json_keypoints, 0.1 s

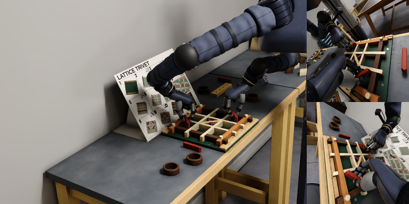R 223 60 62, 4 0 -100, 90 44 3, 7, tips 15 36 124, 24 58 125, 6 58 125, -10 43 56, -22 42 51. L 407 149 61, -6 -2 -100, 90 43 -6, 7, tips 15 -36 124, 24 -58 125, 6 -58 125, -10 -43 56, -22 -42 51. Base. Camera -2 1783 866, 29 -87 -39, -95 -29 -6
{"right": {"points": [218.6, 59.6, 181.8, 211.1, 53.8, 61.4, 235.1, 65.5, 62.3], "thumb": [15.0, 36.4, 123.8], "index": [24.0, 58.3, 124.6], "middle": [6.5, 58.1, 125.0], "ring": [-10.3, 43.1, 55.6], "little": [-21.8, 42.0, 50.8]}, "left": {"points": [414.1, 151.2, 181.0, 419.6, 154.7, 60.4, 394.9, 142.8, 62.1], "thumb": [15.2, -35.9, 124.2], "index": [23.9, -58.3, 125.3], "middle": [6.1, -58.4, 125.1], "ring": [-10.4, -43.3, 55.6], "little": [-21.8, -42.1, 50.8]}, "base": [0.0, 0.0, 0.000]}

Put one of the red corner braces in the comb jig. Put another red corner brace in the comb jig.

{"right": {"points": [217.8, 60.6, 181.2, 214.0, 55.6, 60.9, 231.9, 64.5, 61.7], "thumb": [16.8, 53.2, 117.8], "index": [22.6, 51.2, 122.0], "middle": [6.1, 50.0, 121.9], "ring": [-10.6, 42.8, 55.7], "little": [-21.1, 41.1, 51.4]}, "left": {"points": [413.7, 150.9, 180.5, 415.9, 152.8, 60.1, 397.9, 144.2, 61.3], "thumb": [16.2, -48.5, 120.1], "index": [22.7, -51.7, 122.8], "middle": [5.7, -52.7, 122.5], "ring": [-10.6, -43.0, 55.6], "little": [-21.2, -41.3, 51.1]}, "base": [0.1, -0.1, 0.000]}
